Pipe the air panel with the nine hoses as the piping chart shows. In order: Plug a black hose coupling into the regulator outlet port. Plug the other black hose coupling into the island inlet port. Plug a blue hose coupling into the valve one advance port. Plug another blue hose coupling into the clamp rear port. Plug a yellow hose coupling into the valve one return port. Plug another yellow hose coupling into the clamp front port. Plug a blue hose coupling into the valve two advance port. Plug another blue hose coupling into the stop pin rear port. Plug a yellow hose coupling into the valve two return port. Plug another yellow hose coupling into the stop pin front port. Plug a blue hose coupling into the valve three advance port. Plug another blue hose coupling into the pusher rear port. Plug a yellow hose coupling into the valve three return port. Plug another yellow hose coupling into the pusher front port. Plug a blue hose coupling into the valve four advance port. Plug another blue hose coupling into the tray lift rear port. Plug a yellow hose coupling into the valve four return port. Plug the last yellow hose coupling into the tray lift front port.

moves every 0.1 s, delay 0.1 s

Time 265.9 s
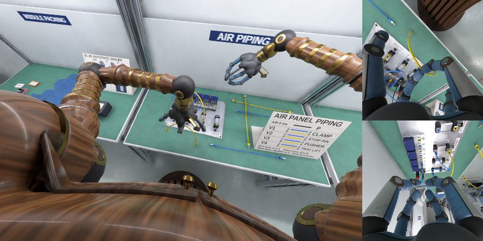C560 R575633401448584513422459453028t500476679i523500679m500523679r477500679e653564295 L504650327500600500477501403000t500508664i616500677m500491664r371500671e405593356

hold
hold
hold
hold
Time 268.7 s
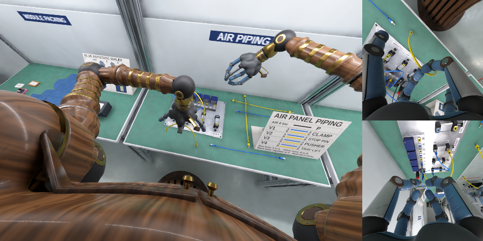C560 R575633401448584513422459453028t500476679i523500679m500523679r477500679e653564295 L504650327500600500477501403000t500508664i616500677m500491664r371500671e405593356

hold
hold
hold
hold
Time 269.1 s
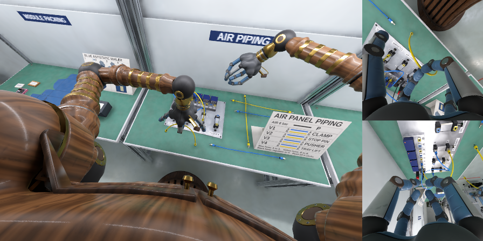C560 R575633401448584513422459453028t500476679i523500679m500523679r477500679e653564295 L504650327500600500477501403000t500508664i616500677m500491664r371500671e405593356

hold
Ri501500500m500501500r499500500 L500498499
Rt500494500i506500500m500506500r494500500 L502496502501501500500
Rt500488500i512500500m500512500r488500500 L504493505501503500500
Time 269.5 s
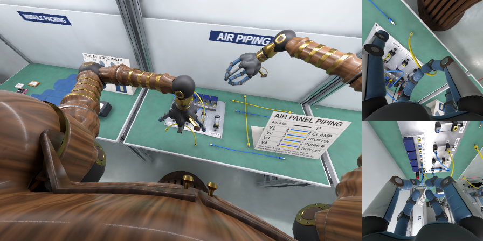C560 R575633401448584513422459453030t500475679i525500679m500525679r475500679e653564295 L504649328500600501476501403000t500508664i616500677m500491664r371500671e406592356

Rt500484500i516500500m500516500r484500500 L506490507502504500500e505487506
Rt500485500i516500500m500516500r483500500 L507487510503504500500e507482507
Rt500490500 L510483514504506500500e509467510
L512479516504507500500e509460511
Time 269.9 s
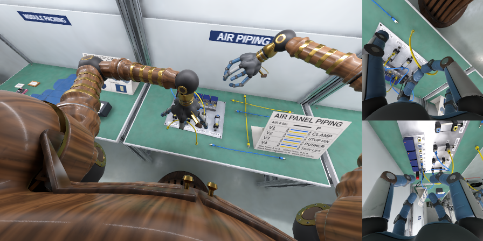C560 R575633401448584513422459453066t500457679i542500679m500542679r457500679e653564295 L508644333500600505469505405000t500508664i616500677m500491664r371500671e409583359

Rm500503500 L515476519505508500500e511468509
Ri501500500 L517473522506510499500e513475506
L519469526507511499500
L520467528507511500500
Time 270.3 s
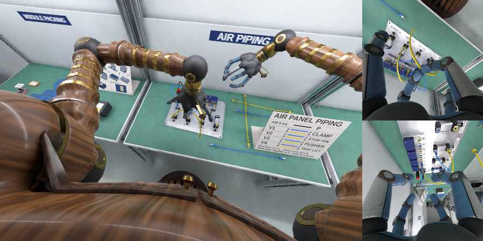C560 R575633401448584513422459453070t500455679i544500679m500545679r455500679e653564295 L516632344502599513455513411000t500508664i616500677m500491664r371500671e415569363

L521466529508512500500
L522465529508512500500
L521465529508512500500e514474502
L521466528508512499500e511476501
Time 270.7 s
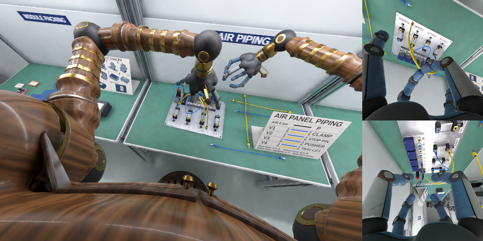C560 R575633401448584513422459453070t500455679i544500679m500545679r455500679e653564295 L525617358504597523440521423000t500508664i616500677m500491664r371500671e421558364

L521466528508512499500e509481501
L520466529508512500500e511480500
L521465529508512500500
L521465529508512499500
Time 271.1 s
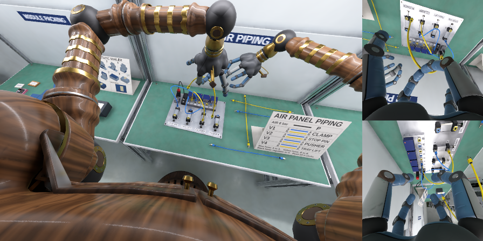C560 R575633400448584513422459453070t500455679i544500679m500545679r455500679e653564295 L535602371509594532426529439000t500508664i616500677m499491664r371500671e427548365

L520466530509513499500
L518468530509513499500e507487499
L515470531508512499500e503486498
L510473532508512499500
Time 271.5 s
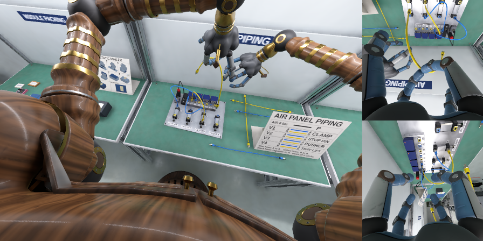C560 R575633400447584513422459453070t500455679i544500679m500545679r455500679e653564295 L544588386517590540416535458000t500508664i616500677m499491664r371500671e429542364

L505476534508512499500
L501480536508512499500e494510501
L497484538508512499500
R497499499 L493487539508512499500
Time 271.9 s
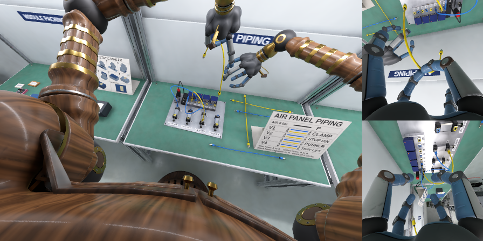C560 R575633400447584513422459453070t500455679i544500679m500545679r455500679e653564295 L546578402525585546410538479000t500508664i616500677m499491664r371500671e427543364

R493499500 L490491537508511499500
R487499502 L487494534507509499500
R478499505e488499516 L486497530506508499500e484509498
R471499507e484498520 L485498527506508499500
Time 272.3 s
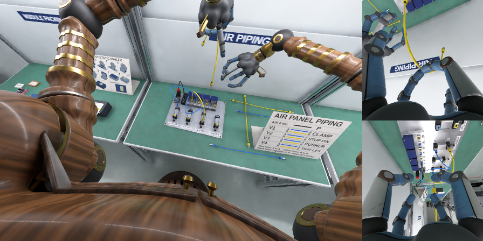C560 R569633402447584513422459453070t500455679i544500679m500545679r455500679e650563298 L541575418533580550408539497000t500508663i616500677m499491664r371500671e419546363

R468498507e483499520 L486499523505506499500
R469499506e484501518 L489500518504505499500
R477499504e487502514 L493500512503504500500
R486499502e490503511 L495499509502502500500
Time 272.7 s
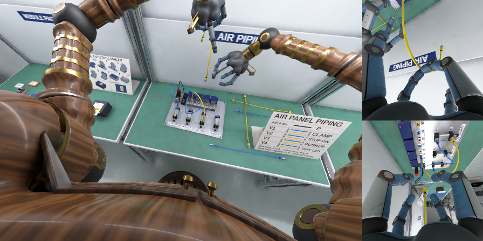C560 R558633404448584513422459453070t500455679i544500679m500545679r455500679e646563303 L538576426537578551408540506000t500508663i616500677m499491664r371500671e415548362

R493499500e494503506
L499499499
L500499498
hold
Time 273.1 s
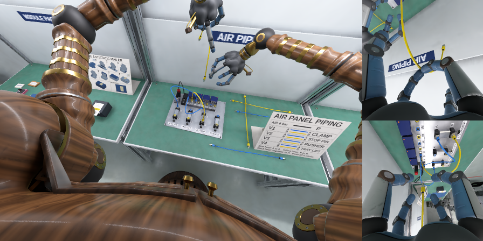C560 R555634405448584513422459453070t500455679i544500679m500545679r455500679e644563305 L536576428538577551408540508000t500508663i616500677m499491664r371500671e414549361

hold
hold
L499499498
hold
